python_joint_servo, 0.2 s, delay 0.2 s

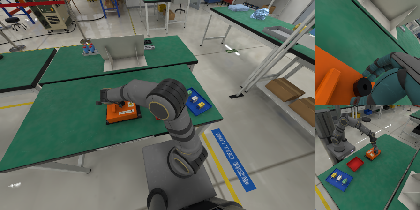R joints -31 23 14 101 -52 48 92, 461 265 77, -1 1 -100, 96 -26 -1, 39, tips 13 13 104, 18 65 105, 4 65 105. Torso joints 461. Base. Head -14 54. Camera 10 142 623, 57 -14 -81, -24 -97 0
arm.servo_j([-0.540, 0.401, 0.248, 1.769, -0.901, 0.834, 1.602])
arm.gripper.move(0.039)
arm.move_thumb(0.013, 0.013, 0.104)
arm.move_index(0.018, 0.065, 0.105)
arm.move_middle(0.004, 0.065, 0.105)
torso.move(0.461)
base.move(0.000, 0.000, 0.000)
head.move(-0.245, 0.949)

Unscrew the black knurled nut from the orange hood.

arm.servo_j([-0.696, 0.693, 0.155, 1.308, -0.708, 1.442, 2.114])
arm.gripper.move(0.027)
arm.move_thumb(0.013, 0.022, 0.104)
arm.move_index(0.018, 0.057, 0.105)
arm.move_middle(0.004, 0.057, 0.105)
head.move(-0.244, 0.948)
